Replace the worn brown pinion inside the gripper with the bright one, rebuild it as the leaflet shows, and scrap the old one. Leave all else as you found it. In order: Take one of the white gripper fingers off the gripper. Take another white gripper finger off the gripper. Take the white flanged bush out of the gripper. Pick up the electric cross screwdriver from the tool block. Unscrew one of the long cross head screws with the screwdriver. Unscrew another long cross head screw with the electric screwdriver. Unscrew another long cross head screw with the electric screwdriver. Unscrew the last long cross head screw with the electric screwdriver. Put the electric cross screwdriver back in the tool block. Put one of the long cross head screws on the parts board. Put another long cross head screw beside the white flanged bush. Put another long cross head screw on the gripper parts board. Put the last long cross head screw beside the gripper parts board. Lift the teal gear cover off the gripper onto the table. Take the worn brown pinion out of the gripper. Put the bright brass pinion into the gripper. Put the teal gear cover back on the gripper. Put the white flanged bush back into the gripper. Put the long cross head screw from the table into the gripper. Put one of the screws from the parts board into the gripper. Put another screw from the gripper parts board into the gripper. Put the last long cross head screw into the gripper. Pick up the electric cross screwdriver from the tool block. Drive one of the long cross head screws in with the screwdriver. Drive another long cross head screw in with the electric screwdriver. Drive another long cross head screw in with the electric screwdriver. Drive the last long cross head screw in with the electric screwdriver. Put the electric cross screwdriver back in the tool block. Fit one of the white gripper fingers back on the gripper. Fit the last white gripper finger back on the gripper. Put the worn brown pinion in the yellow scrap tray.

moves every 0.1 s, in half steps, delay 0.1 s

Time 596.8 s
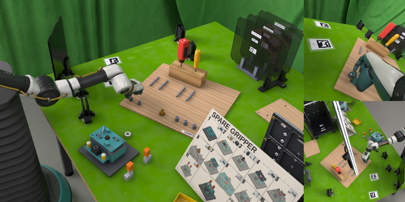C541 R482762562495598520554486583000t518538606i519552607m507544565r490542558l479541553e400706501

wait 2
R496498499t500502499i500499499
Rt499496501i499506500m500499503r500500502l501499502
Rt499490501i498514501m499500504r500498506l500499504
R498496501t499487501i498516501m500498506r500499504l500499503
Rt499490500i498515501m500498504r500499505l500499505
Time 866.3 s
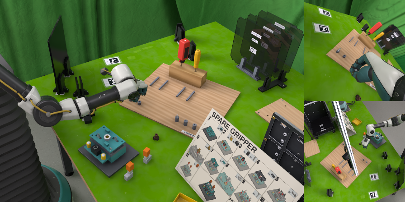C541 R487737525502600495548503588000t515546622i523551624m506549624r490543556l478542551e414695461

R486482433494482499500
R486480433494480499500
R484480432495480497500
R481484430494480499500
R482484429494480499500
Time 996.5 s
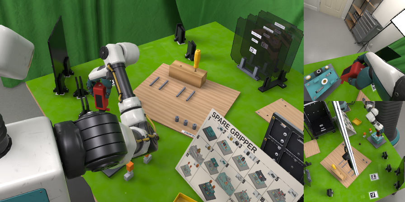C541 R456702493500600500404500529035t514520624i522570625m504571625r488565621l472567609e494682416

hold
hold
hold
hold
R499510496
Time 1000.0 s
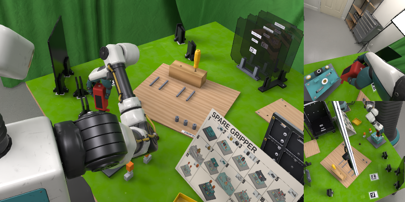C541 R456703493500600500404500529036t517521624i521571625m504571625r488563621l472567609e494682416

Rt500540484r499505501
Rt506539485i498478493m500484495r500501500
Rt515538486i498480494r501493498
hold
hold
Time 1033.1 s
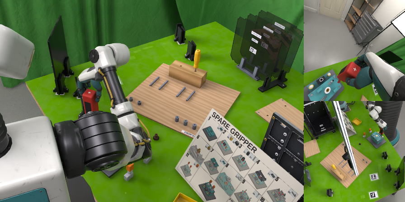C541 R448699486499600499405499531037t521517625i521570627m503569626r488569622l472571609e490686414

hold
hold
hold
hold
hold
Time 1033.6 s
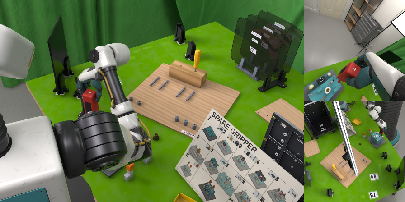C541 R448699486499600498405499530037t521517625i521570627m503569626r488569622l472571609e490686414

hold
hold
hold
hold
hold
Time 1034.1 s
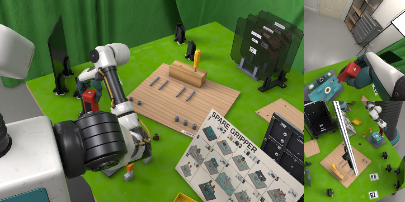C541 R448699486499600498405499530037t521517625i521570627m503569626r488569622l472571609e490686414

hold
hold
hold
hold
hold
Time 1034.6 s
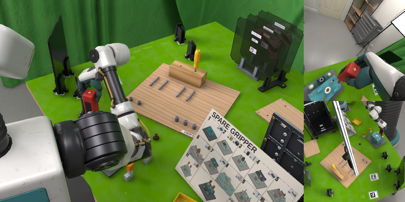C541 R448699486499600498405500530037t521517625i521570627m503569626r488569622l472571609e490686414

hold
hold
hold
hold
hold
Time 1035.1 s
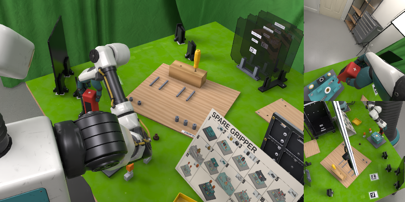C541 R448699486499600498405500530037t521517625i521570627m503569626r488569622l472571609e490686414

hold
hold
hold
hold
hold
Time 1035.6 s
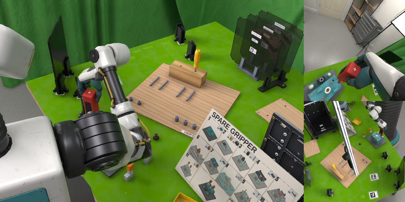C541 R448699486499600498405500530037t521517625i521570627m503569626r488569622l472571609e490686414

hold
hold
hold
hold
hold
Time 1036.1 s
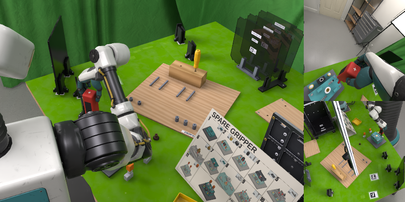C541 R448699486499600498405500530037t521517625i521570627m503569626r488569622l472571609e490686414

hold
hold
hold
hold
hold
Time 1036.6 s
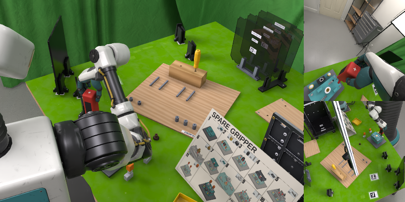C541 R448699486499600498405500530037t521517625i521570627m503569626r488569622l472571609e490686414

hold
hold
hold
hold
hold
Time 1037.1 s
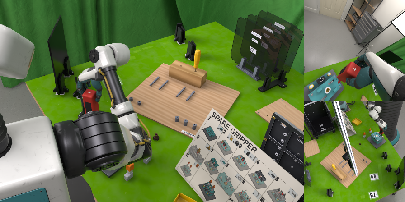C541 R448699486499600498405500530037t521517625i521570627m503569626r488569622l472571609e490686414

hold
hold
hold
hold
hold
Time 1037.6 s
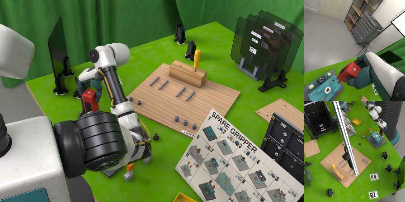C541 R448699486499600498405500530037t521517625i521570627m503569626r488569622l472571609e490686414

hold
hold
hold
hold
hold
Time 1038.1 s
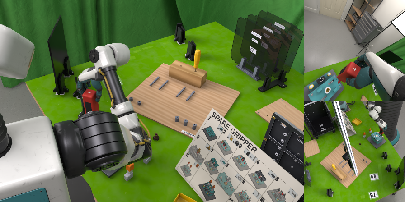C541 R448699486499600498405500530037t521517625i521570627m503569626r488569622l472571609e490686414

hold
hold
hold
hold
hold
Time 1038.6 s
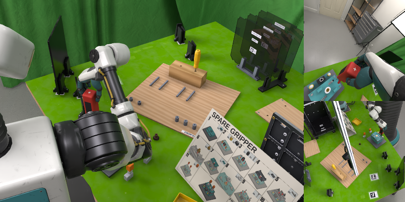C541 R448699486499600498405500530037t521517625i521570627m503569626r488569622l472571609e490686414

hold
hold
hold
hold
hold
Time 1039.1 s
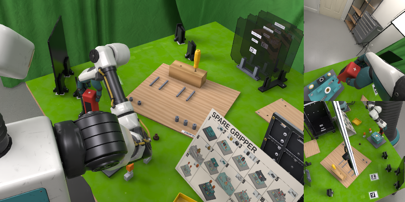C541 R448699486499600498405500530037t521517625i521570627m503569626r488569622l472571609e490686414

hold
hold
hold
hold
hold
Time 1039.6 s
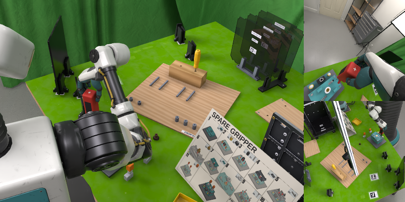C541 R448699486499600498405500530037t521517625i521570627m503569626r488569622l472571609e490686414

hold
hold
hold
hold
hold
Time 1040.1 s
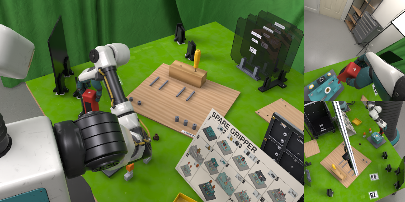C541 R448699486499600498405500530037t521517625i521570627m503569626r488569622l472571609e490686414

hold
hold
hold
hold
hold
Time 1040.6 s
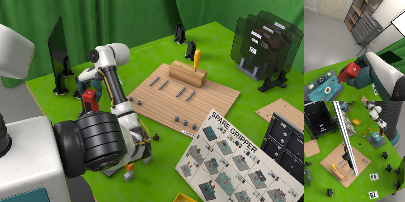C541 R448699486499600498405500530037t521517625i521570627m503569626r488569622l472571609e490686414

hold
hold
hold
hold
hold
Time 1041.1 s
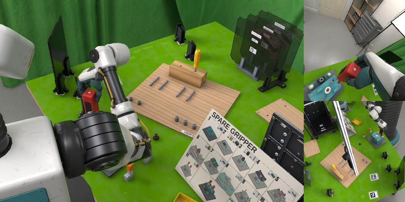C541 R448699486499600498405500530037t521517625i521570627m503569626r488569622l472571609e490686414

hold
hold
hold
hold
hold
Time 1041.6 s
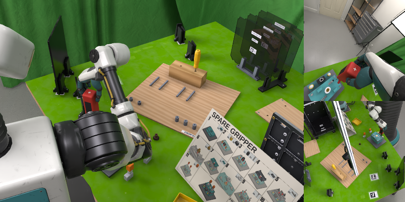C541 R448699486499600498405500530037t521517625i521570627m503569626r488569622l472571609e490686414

hold
hold
hold
hold
hold
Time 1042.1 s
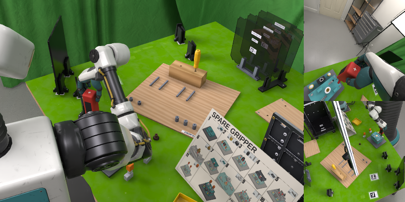C541 R448699486499600498405500530037t521517625i521570627m503569626r488569622l472571609e490686414

hold
hold
hold
hold
hold
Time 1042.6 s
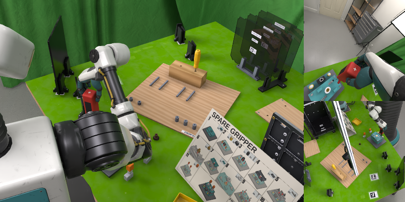C541 R448699486499600498405500530037t521517625i521570627m503569626r488569622l472571609e490686414

hold
hold
hold
hold
hold
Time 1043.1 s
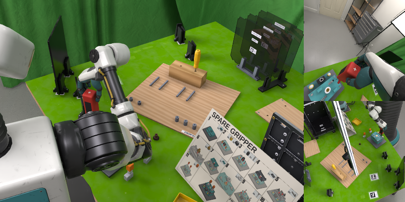C541 R448699486499600498405500530037t521517625i521570627m503569626r488569622l472571609e490686414

hold
hold
hold
hold
hold
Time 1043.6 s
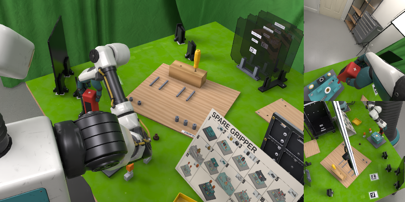C541 R448699486499600498405500530037t521517625i521570627m503569626r488569622l472571609e490686414

hold
hold
hold
hold
hold
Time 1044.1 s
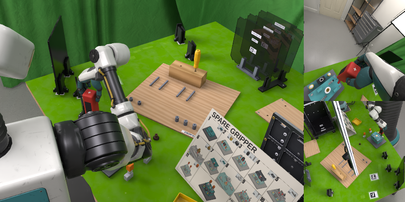C541 R448699486499600498405500530037t521517625i521570627m503569626r488569622l472571609e490686414

hold
hold
hold
hold
hold
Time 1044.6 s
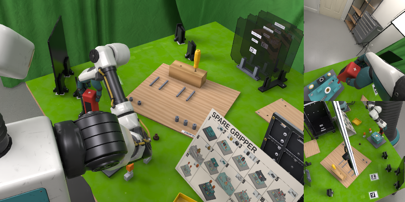C541 R448699486499600498405500530037t521517625i521570627m503569626r488569622l472571609e490686414

hold
hold
hold
hold
hold
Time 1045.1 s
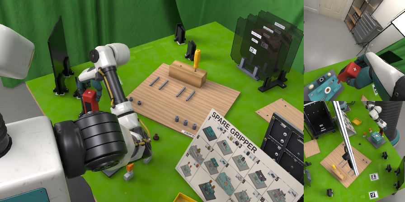C541 R448699486499600498405500530037t521517625i521570627m503569626r488569622l472571609e490686414

hold
hold
hold
hold
hold
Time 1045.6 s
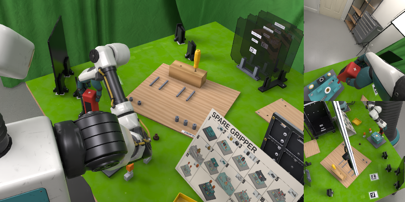C541 R448699486499600498405500530037t521517625i521570627m503569626r488569622l472571609e490686414

hold
hold
hold
hold
hold
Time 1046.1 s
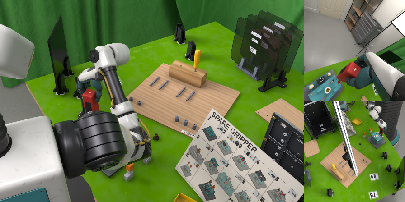C541 R448699486499600498405500530037t521517625i521570627m503569626r488569622l472571609e490686414

hold
hold
hold
hold
hold
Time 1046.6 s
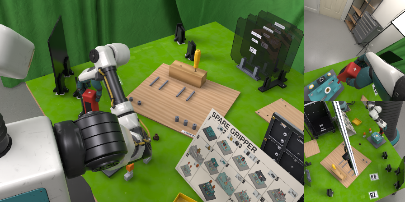C541 R448699486499600498405500530037t521517625i521570627m503569626r488569622l472571609e490686414

hold
hold
hold
hold
hold
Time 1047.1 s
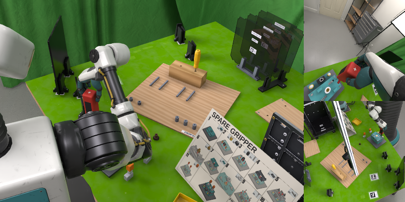C541 R448699486499600498405500530037t521517625i521570627m503569626r488569622l472571609e490686414

hold
hold
hold
hold
hold
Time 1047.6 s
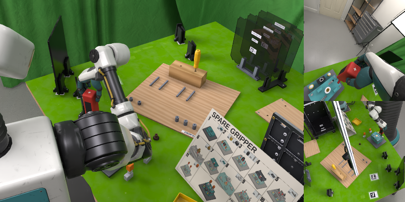C541 R448699486499600498405500530037t521517625i521570627m503569626r488569622l472571609e490686414

hold
hold
hold
hold
hold
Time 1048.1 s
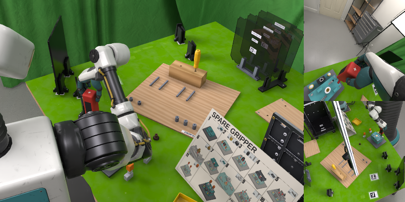C541 R448699486499600498405500530037t521517625i521570627m503569626r488569622l472571609e490686414

hold
hold
hold
hold
hold
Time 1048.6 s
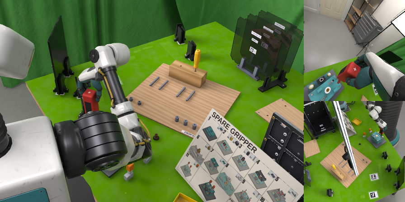C541 R448699486499600498405500530037t521517625i521570627m503569626r488569622l472571609e490686414

hold
hold
hold
hold
hold
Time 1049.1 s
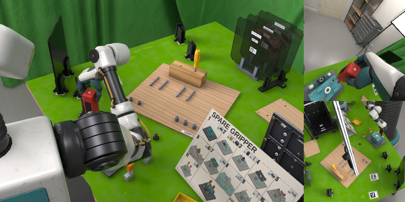C541 R448699486499600498405500530037t521517625i521570627m503569626r488569622l472571609e490686414

hold
hold
hold
hold
hold
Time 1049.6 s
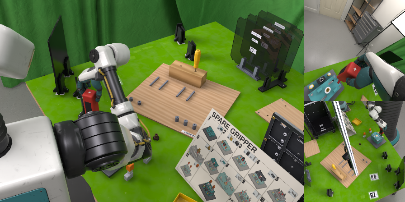C541 R448699486499600498405500530037t521517625i521570627m503569626r488569622l472571609e490686414

hold
hold
hold
hold
hold
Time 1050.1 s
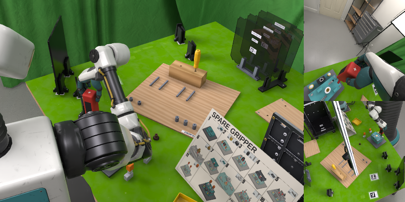C541 R448699486499600498405500530037t521517625i521570627m503569626r488569622l472571609e490686414

hold
hold
hold
hold
hold
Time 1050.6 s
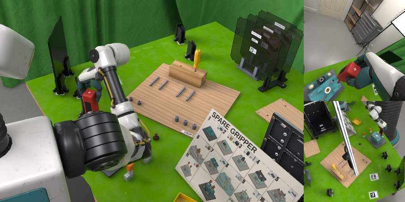C541 R448699486499600498405500530037t521517625i521570627m503569626r488569622l472571609e490686414

hold
hold
hold
hold
hold
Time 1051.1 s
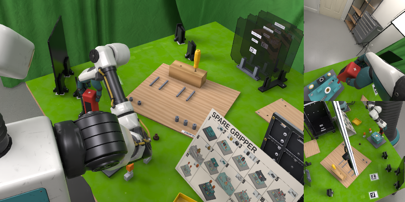C541 R448699486499600498405500530037t521517625i521570627m503569626r488569622l472571609e490686414

hold
hold
hold
hold
hold
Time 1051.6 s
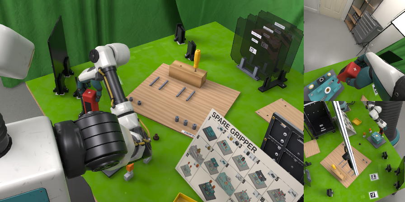C541 R448699486499600498405500530037t521517625i521570627m503569626r488569622l472571609e490686414

hold
hold
hold
hold
hold
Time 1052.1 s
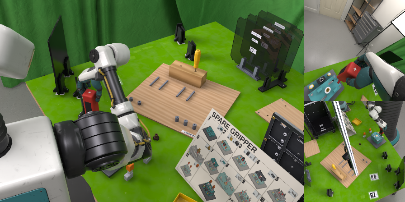C541 R448699486499600498405500530037t521517625i521570627m503569626r488569622l472571609e490686414

hold
hold
hold
hold
hold
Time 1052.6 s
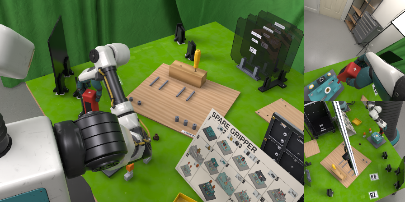C541 R448699486499600498405500530037t521517625i521570627m503569626r488569622l472571609e490686414

hold
hold
hold
hold
hold
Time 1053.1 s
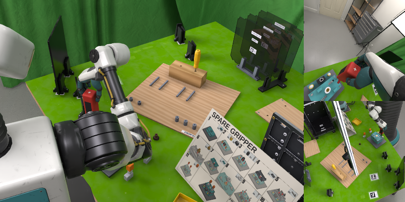C541 R448699486499600498405500530037t521517625i521570627m503569626r488569622l472571609e490686414

hold
hold
hold
hold
hold
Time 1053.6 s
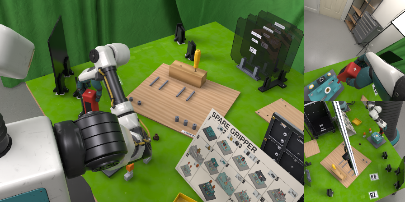C541 R448699486499600498405500530037t521517625i521570627m503569626r488569622l472571609e490686414

hold
hold
hold
hold
hold
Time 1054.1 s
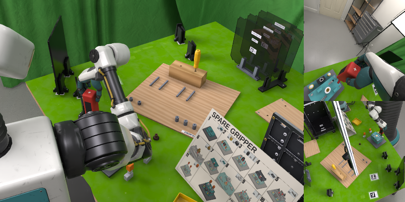C541 R448699486499600498405500530037t521517625i521570627m503569626r488569622l472571609e490686414

hold
hold
hold
hold
hold
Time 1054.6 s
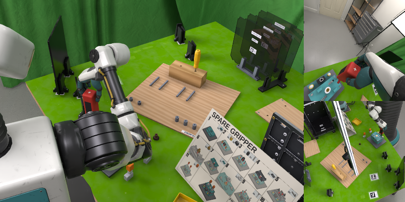C541 R448699486499600498405500530037t521517625i521570627m503569626r488569622l472571609e490686414

hold
hold
hold
hold
hold
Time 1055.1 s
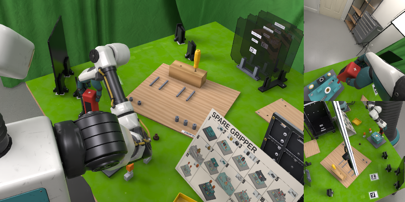C541 R448699486499600498405500530037t521517625i521570627m503569626r488569622l472571609e490686414

hold
hold
hold
hold
hold
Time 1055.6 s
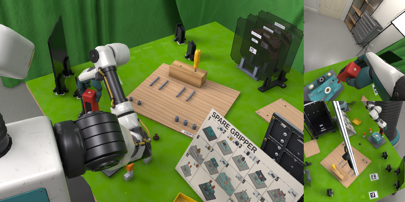C541 R448699486499600498405500530037t521517625i521570627m503569626r488569622l472571609e490686414

hold
hold
hold
hold
hold
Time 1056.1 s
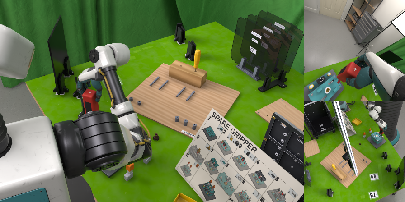C541 R448699486499600498405500530037t521517625i521570627m503569626r488569622l472571609e490686414

hold
hold
hold
hold
hold
